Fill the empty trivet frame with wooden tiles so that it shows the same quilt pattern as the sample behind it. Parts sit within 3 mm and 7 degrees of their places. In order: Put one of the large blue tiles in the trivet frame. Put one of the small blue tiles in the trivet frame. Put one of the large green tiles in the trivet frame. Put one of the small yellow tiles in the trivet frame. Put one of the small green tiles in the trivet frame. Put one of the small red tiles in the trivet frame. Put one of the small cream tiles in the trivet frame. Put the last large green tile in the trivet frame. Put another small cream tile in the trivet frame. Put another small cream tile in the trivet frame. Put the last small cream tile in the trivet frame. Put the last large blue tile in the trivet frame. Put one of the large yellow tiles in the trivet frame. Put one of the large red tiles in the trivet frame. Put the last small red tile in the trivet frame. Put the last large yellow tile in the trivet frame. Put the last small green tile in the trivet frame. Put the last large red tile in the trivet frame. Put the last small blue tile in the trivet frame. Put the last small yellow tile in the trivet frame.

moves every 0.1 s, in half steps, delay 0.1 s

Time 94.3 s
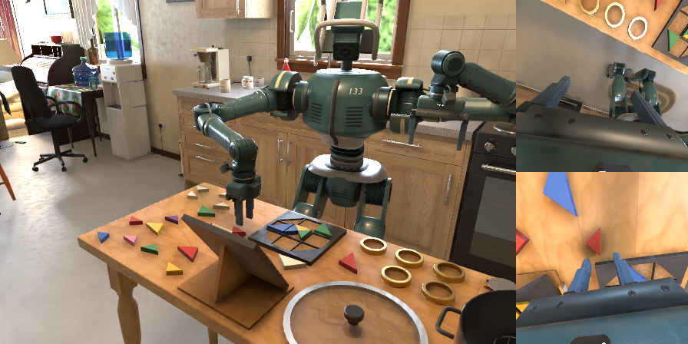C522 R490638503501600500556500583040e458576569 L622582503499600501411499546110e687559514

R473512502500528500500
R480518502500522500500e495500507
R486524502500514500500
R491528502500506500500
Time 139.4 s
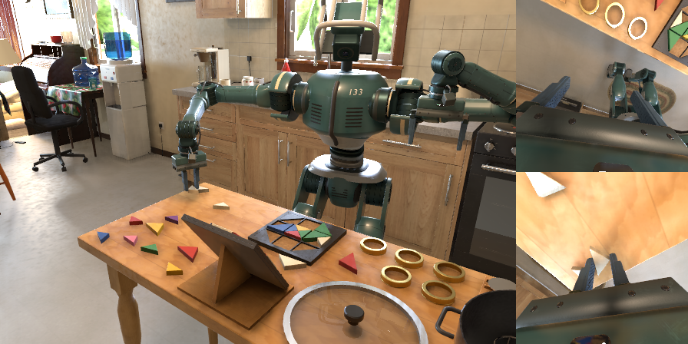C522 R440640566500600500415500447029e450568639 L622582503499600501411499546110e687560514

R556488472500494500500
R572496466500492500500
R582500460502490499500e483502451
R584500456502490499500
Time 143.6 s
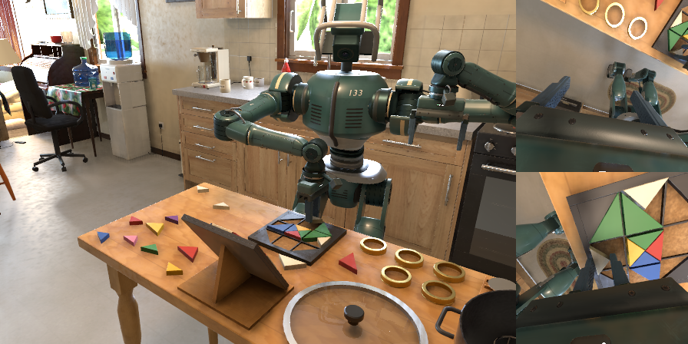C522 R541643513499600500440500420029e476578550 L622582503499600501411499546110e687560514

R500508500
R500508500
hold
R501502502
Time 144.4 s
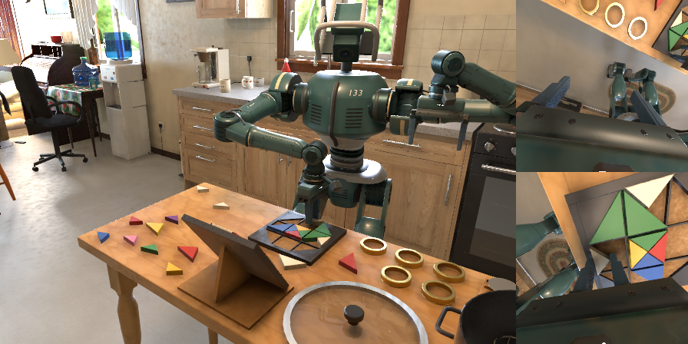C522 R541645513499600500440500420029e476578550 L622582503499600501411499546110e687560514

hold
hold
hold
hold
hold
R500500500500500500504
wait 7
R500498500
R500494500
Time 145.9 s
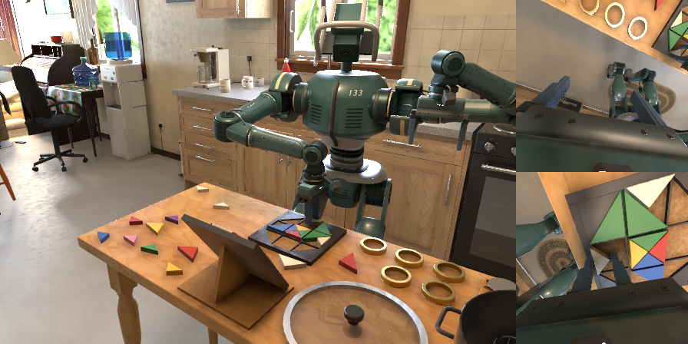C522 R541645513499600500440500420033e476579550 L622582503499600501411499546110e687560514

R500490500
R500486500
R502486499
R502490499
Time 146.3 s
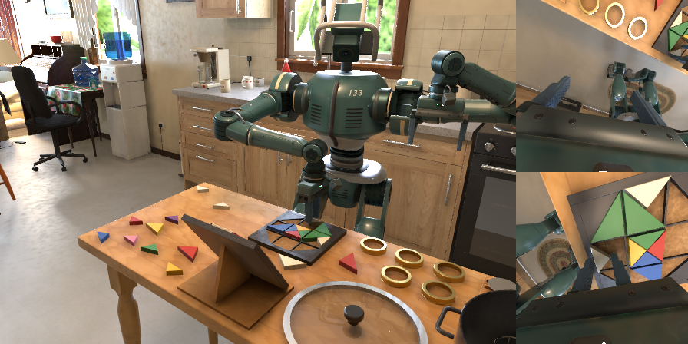C522 R541643513499600500440500420033e476578550 L622582503499600501411499546110e687560514

R503494500
hold
hold
hold
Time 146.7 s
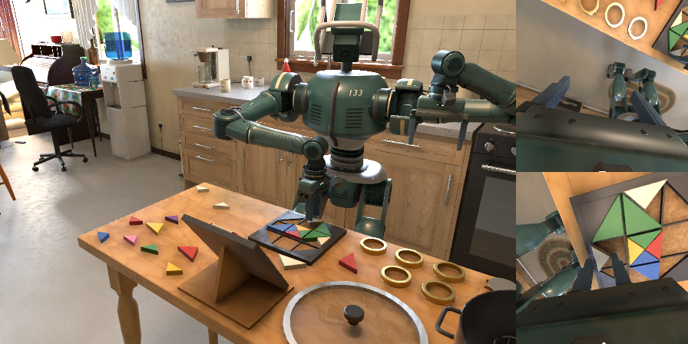C522 R542641513499600500440500420033e476577549 L622582503499600501411499546110e687560514

R488494505500498500508
R474486512500496500500
R458486518500494500500
R445492525500490500500
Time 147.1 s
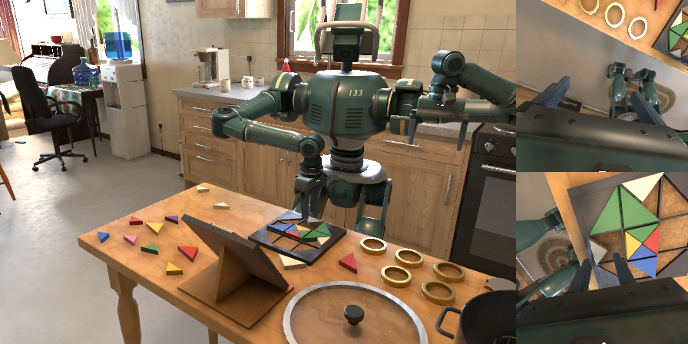C522 R538640515500600500442500419041e474576551 L622582503499600501411499546110e687560514

R431496531500486500500
R420500536501484502500
R415502537501484502500
R417502538500486500500
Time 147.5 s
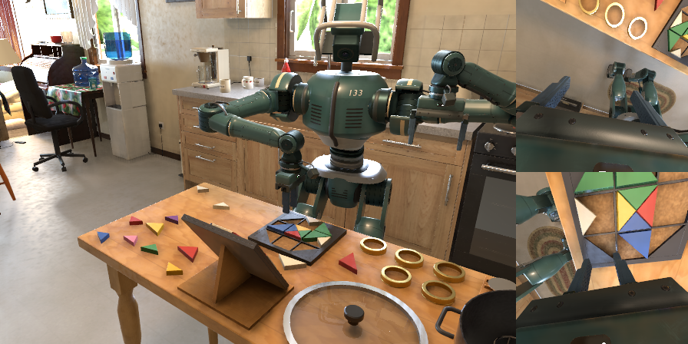C522 R523639522499600500451500413041e462574562 L622582503499600501411499546110e687560514

R417500538500486500500
R417500538501484502500
R417500536501484502500
R417500536500484500500e469486583
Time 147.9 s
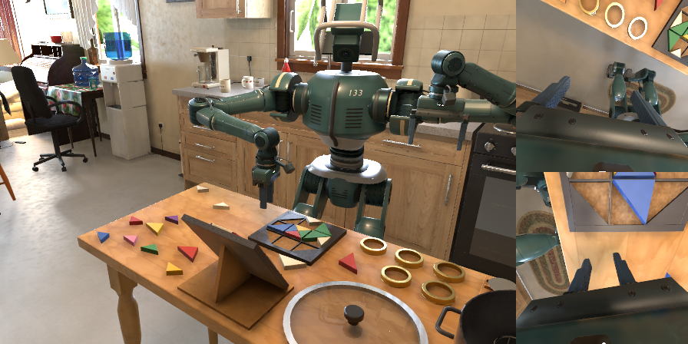C522 R505639530499600500461499408041e451573580 L622582503499600501411499546110e687560514

R417500536500484500500
R417500536500484500500
R418502537503484500500
R421502537501486502500
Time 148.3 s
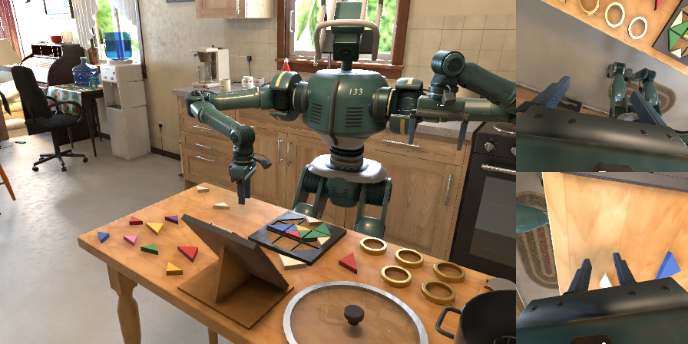C522 R487639538500600500472499404041e446570598 L622582503499600501411499546110e687560514

R427504535500486500500
R438508530500488500500
R455516521501492502500
R471524515501494502500
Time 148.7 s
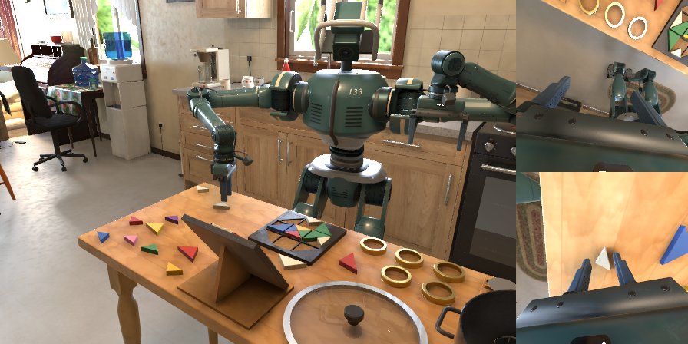C522 R472640545500600500482500402041e445569614 L622582503499600501411499546110e687560514

R485528508
R496526501
R502522499
R502514499
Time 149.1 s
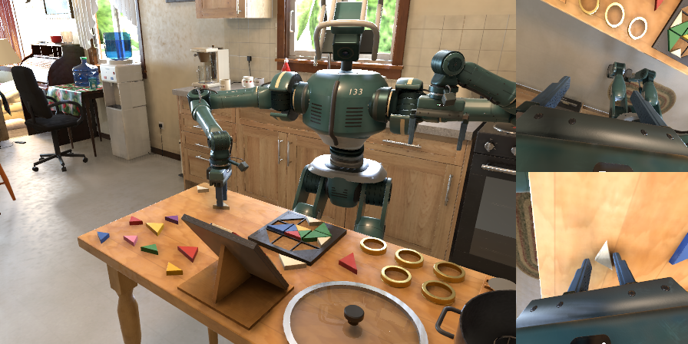C522 R470646547499600500484500401041e445571616 L622582503499600501411499546110e687560514

hold
R500502500
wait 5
R500500500500500500497
hold
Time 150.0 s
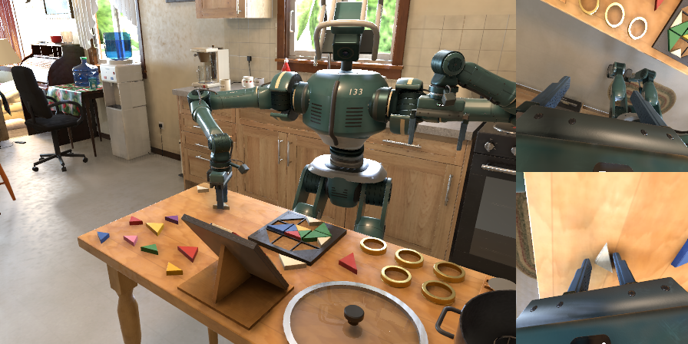C522 R470647547499600500484500401041e445571615 L622582503499600501411499546110e687560514

R500500500500500500497
R500500500500500500497
R500500500500500500497
R500500500500500500497
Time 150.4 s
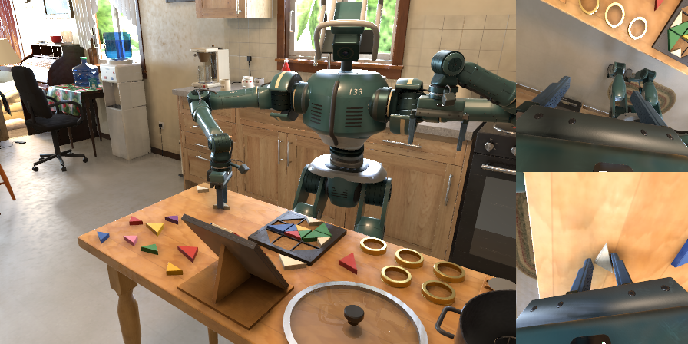C522 R470647547499600500484500401035e445571615 L622582503499600501411499546110e687560514

R500500500500500500497
R500500500500500500497
R500500500500500500497
hold
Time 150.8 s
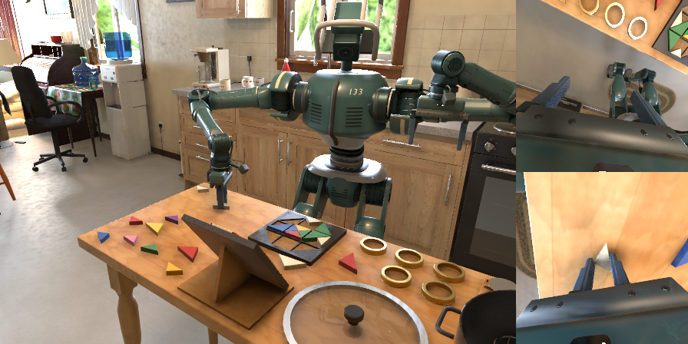C522 R470647547499600500484500401029e445571615 L622582503499600501411499546110e687560514

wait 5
R500482500
R502466499
R506462489500502500500
R514468480500504500500
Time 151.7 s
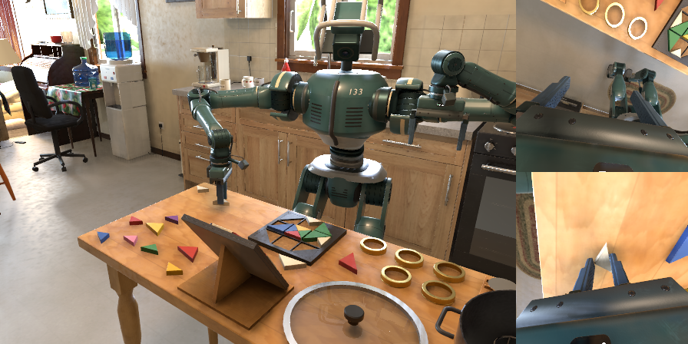C522 R470643546499600500483500401029e445571616 L622582503499600501411499546110e687560514

R527476463500508500500e499490456
R537484451500510500500
R547492438500512500500
R553498430500516500500
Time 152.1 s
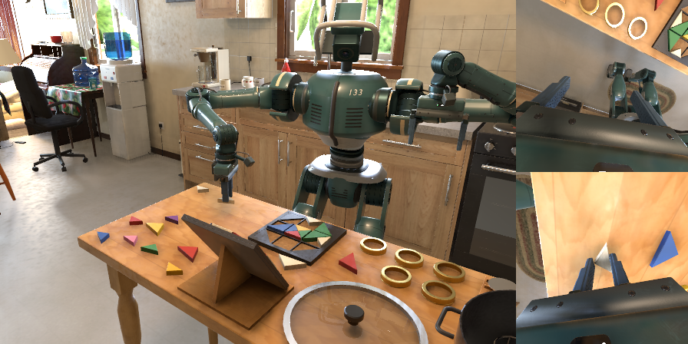C522 R476638537499600500477500403029e445569607 L622582503499600501411499546110e687560514

R557500429500516500500
R557500429500516500500
R557502429499516498500e530502413
R556502430499514498500
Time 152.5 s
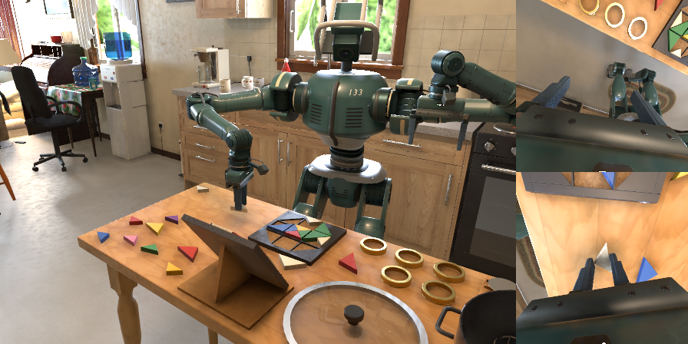C522 R488638522499600501466501406029e448570588 L622582503499600501411499546110e687560514

R554500428498514501500
R554498428498516501500
R556496427499516498500
R556496427499516498500
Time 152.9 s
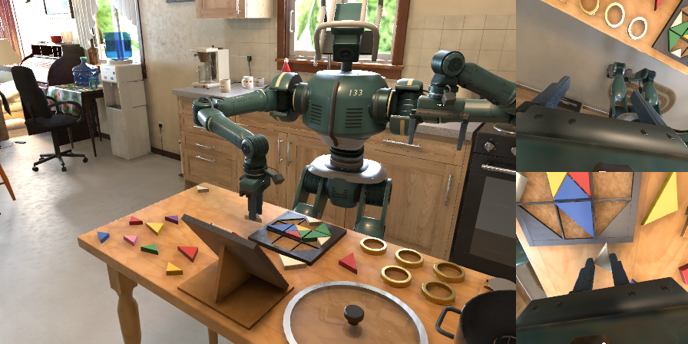C522 R500638506499600501455500411029e456571570 L622582503499600501411499546110e687560514

R556498427500516500500
R553500433498514501500
R551504437498514501500
R543508443497512500500
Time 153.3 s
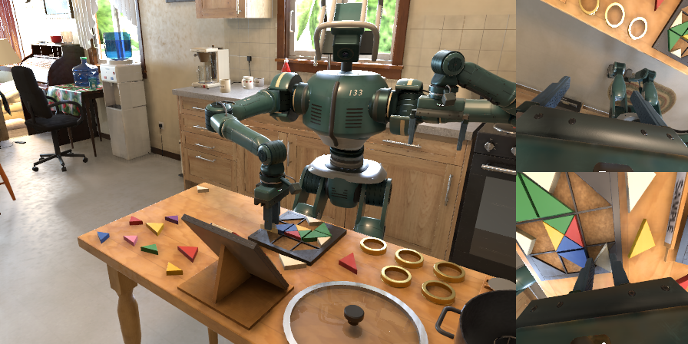C522 R511638491499600501445500416029e469572555 L622582503499600501411499546110e687560514

R531512457499508498500
R520514472500504500500
R509516486498502501500
R503514495
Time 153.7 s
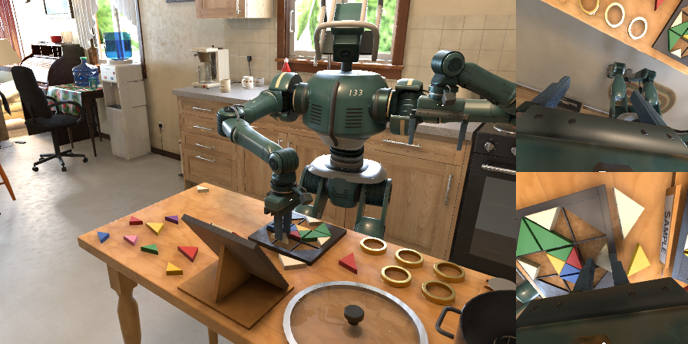C522 R518641482499600501440501420029e479574547 L622582503499600501411499546110e687560514

R499512498
R498508501
R498504501
hold
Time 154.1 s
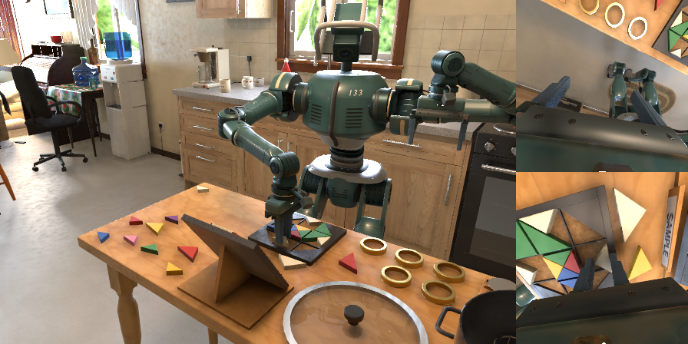C522 R518643482499600500440500420029e480576547 L622582503499600501411499546110e687560514

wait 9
R502502499
R503502497
R503504497
R502506499
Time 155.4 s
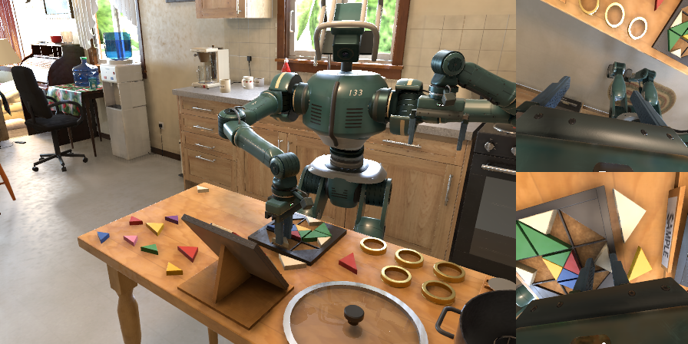C522 R518643482499600500440500420029e480576547 L622582503499600501411499546110e687560514

R502508499
R500508500
R500506500
R499504498
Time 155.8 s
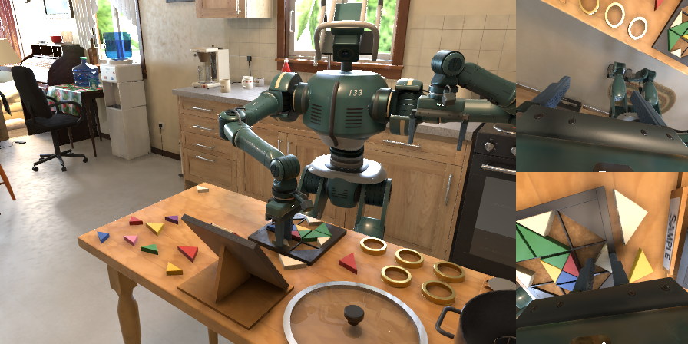C522 R518645482499600500440500420029e480576546 L622582503499600501411499546110e687560514

hold
R499502498
hold
hold
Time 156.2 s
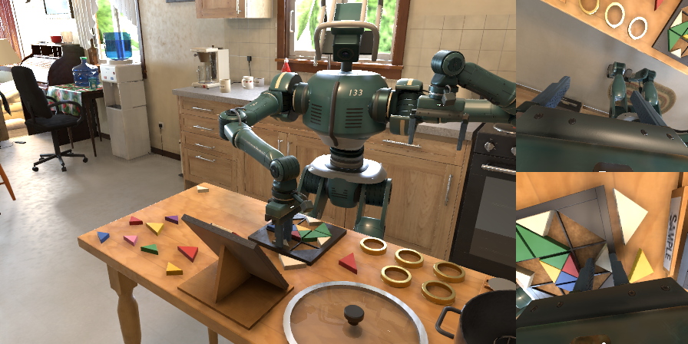C522 R518645482499600500440500420029e481577546 L622582503499600501411499546110e687560514

R500502497
hold
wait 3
R499502498500500500504
hold
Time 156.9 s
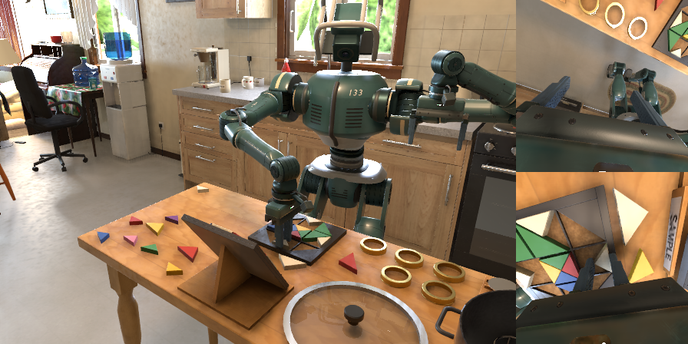C522 R518645482499600501440500420029e481577546 L622582503499600501411499546110e687560514

hold
hold
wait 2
R500496500
R500492500
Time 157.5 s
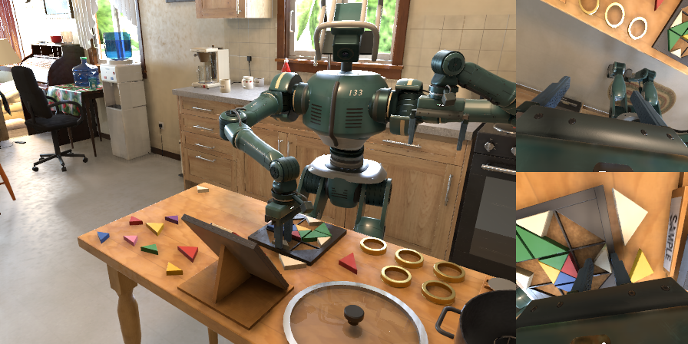C522 R518645481499600501440500420033e481577546 L622582503499600501411499546110e687560514

R500488500
R500486500
R500488500
R500490500
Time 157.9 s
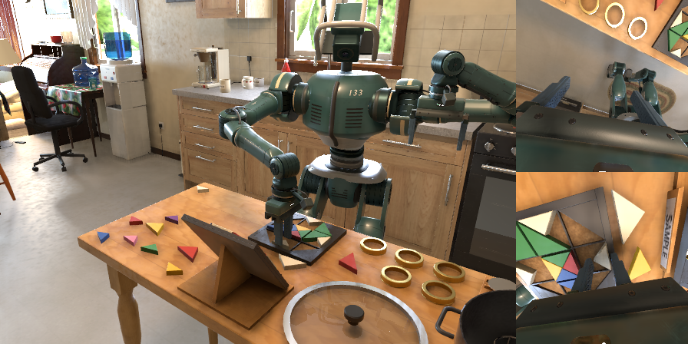C522 R518643481499600501440500420033e481576546 L622582503499600501411499546110e687560514

hold
hold
hold
R492492509500500500507
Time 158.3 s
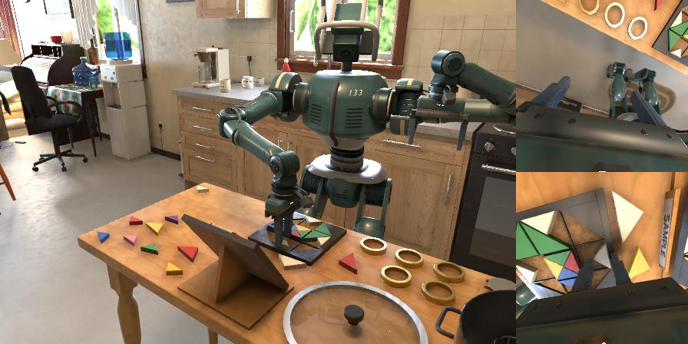C522 R518642481499600501440500420033e480575546 L622582503499600501411499546110e687560514

R483484520
R471484536
R464488553
R455494564500498500500
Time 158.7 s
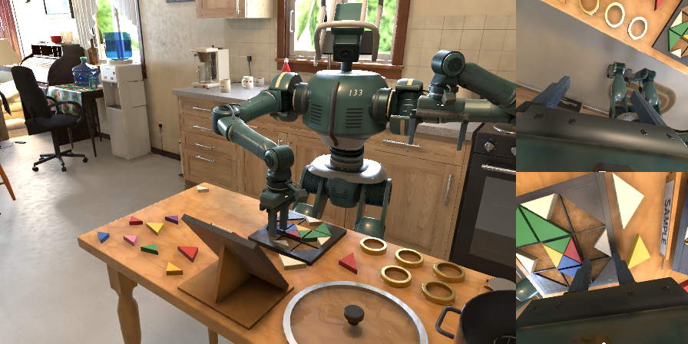C522 R513639487499600500440500420040e475574550 L622582503499600501411499546110e687560514

R449498569
R445500574
R445502577502498499500e440490574
R444502576
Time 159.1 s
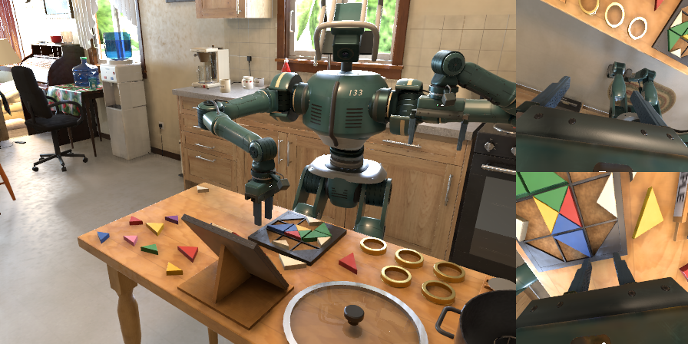C522 R502638503499600500441499419040e462572563 L622582503499600501411499546110e687560514

R444502573
R444502573501498502500
R444502573
R445500574
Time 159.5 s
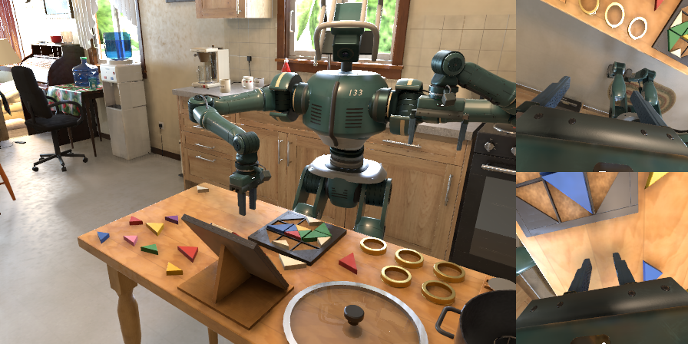C522 R490639519499600500443499418040e451571580 L622582503499600501411499546110e687560514

R445502577502498499500
R444502576
R444502573
R444500573501498502500
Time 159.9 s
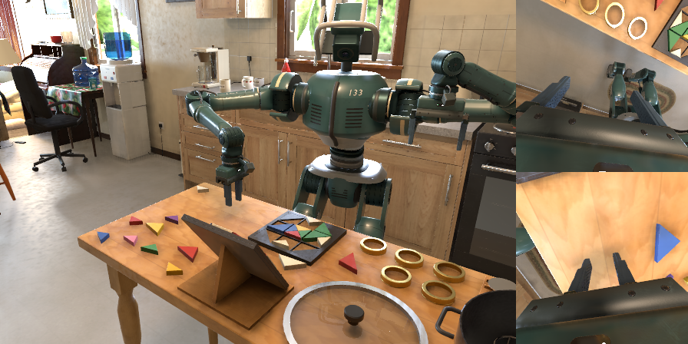C522 R479639535500600500443500418040e445570600 L621582503499600501411499546110e687560514

R445500574
R444500573500498500500
R443498574
R443498574
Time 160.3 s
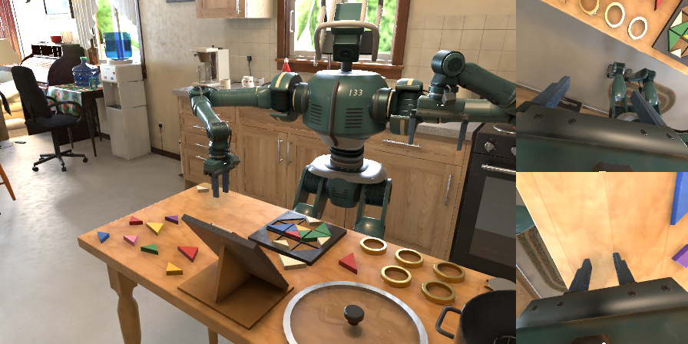C522 R467639552499600500444499417040e445569621 L622582503499600501411499546110e687560514

R443500574503498500500
R444502573
R444500573500498500500
R450504568
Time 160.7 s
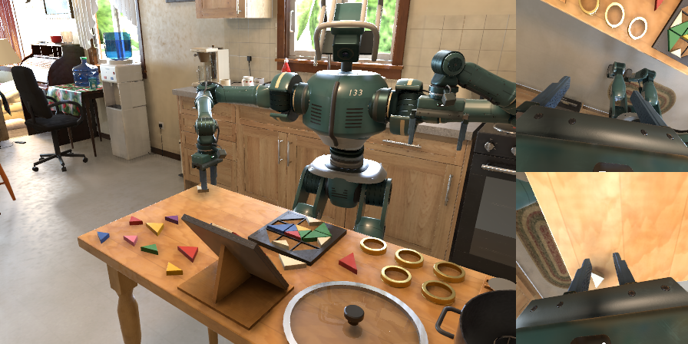C522 R454639568499600500445500416040e450568640 L622582503499600501411499546110e687560514

R459510557
R470520542
R478524527
R489526515
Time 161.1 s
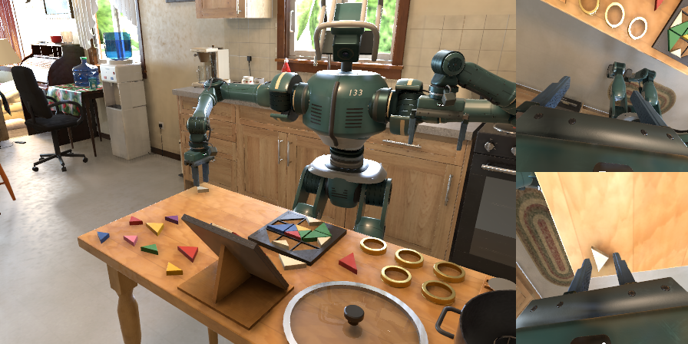C522 R446642579499600500446500416040e456566652 L622582503499600501411499546110e687560514

R497526505
R498520501
R499514498
R500508500
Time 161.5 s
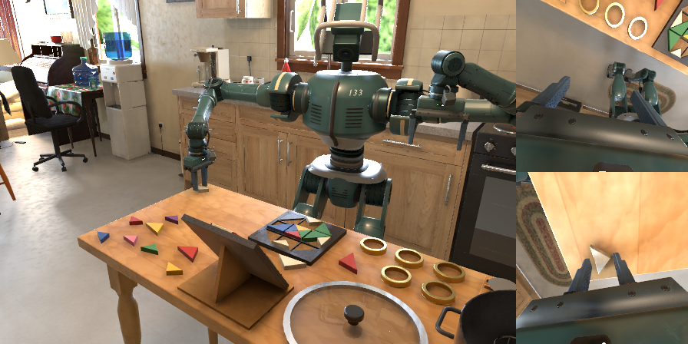C522 R445647580499600500446500416040e456566652 L622582503499600501411499546110e687560514

R500502500500498500500
hold
hold
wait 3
R500500500500500500497
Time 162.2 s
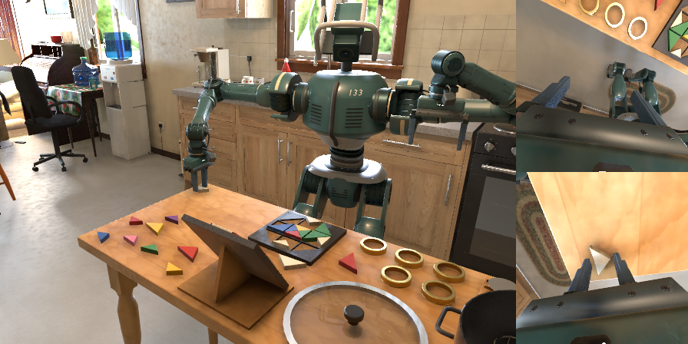C522 R445647580499600500447500416040e456566651 L622582503499600501411499546110e687560514

hold
hold
R500500500500500500497
hold
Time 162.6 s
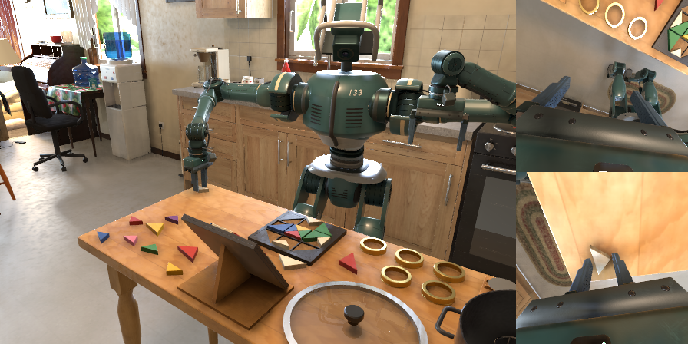C522 R445647580499600500447500416034e456566651 L622582503499600501411499546110e687560514

R500500500500500500497
hold
R500500500500500500497
hold
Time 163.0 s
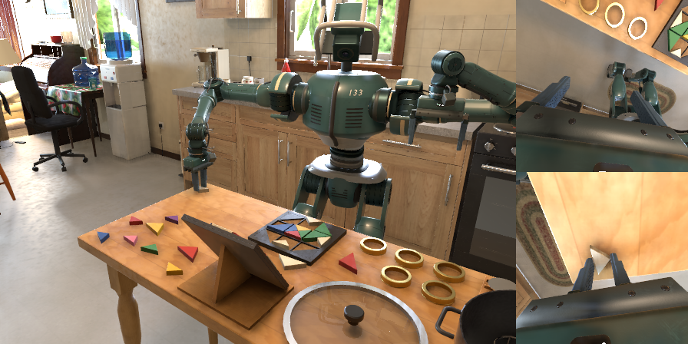C522 R445647580499600500446500416029e456566651 L622582503499600501411499546110e687560514

R500500500500500500497
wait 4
R500482500e502504506
R500466497
R508462491500496500500
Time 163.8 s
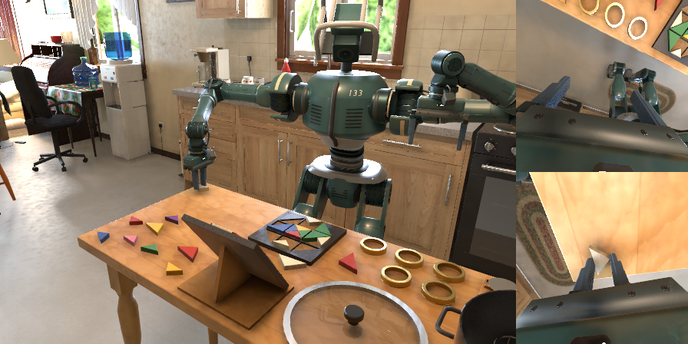C522 R445645580499600500447500415028e456566652 L621582503499600501411499546110e687560514

R515466481500490500500
R532476469500480500500
R542486457500474500500
R553494445500468500500
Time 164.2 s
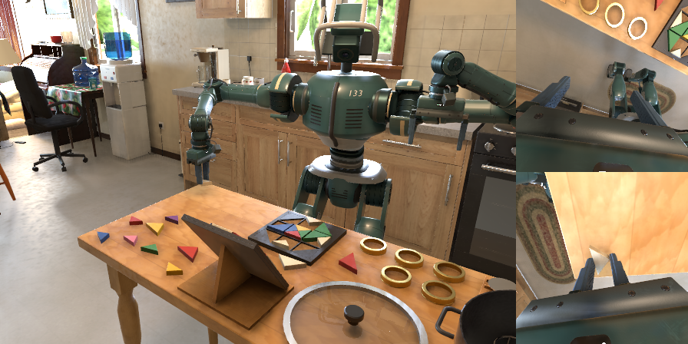C522 R450638575499600500456499410028e455567651 L621582503499600501411499546110e687560514

R561498439500462500500
R567500436502460499500e470504423
R567502436500462500500
R564502436500462500500e477500413 Le500498503
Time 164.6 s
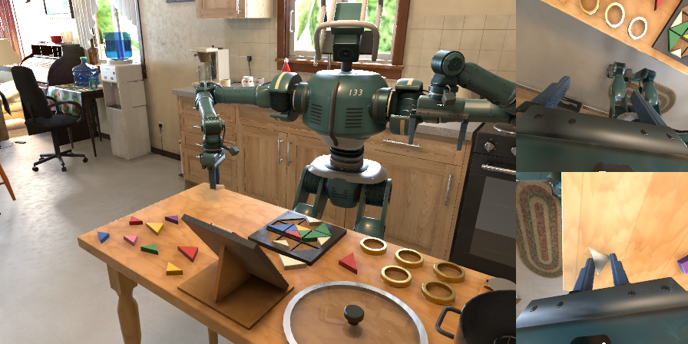C522 R464638562499600500482500402028e449568637 L622582503499600501411499546110e687560514

R561502436500460500500
R558500436500460500500
R564502439499460498500
R564500439499462498500e501500406
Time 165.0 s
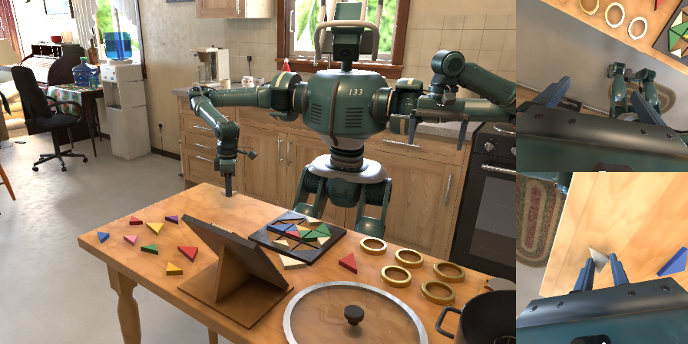C522 R477638548499600500512500401028e445569618 L622582503499600501411499546110e687560514

R562498440500462500500
R562498437500460500500
R562498435499460498500
R561500436499462498500
